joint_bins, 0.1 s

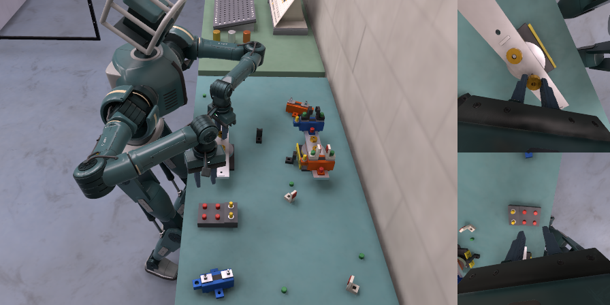R joints 140 77 -122 122 -72 100 101, 338 -341 224, -1 0 -100, -85 -53 1, 36. L joints 85 17 -87 122 -93 94 160, 295 7 103, 0 0 -100, -83 56 0, 26. Torso joints 404. Base. Camera 581 -1073 1110, -16 69 -70, 97 24 2

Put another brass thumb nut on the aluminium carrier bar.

128 128 128 128 128 128 128 83 128 128 128 127 128 128 127 0 128 128 128 128
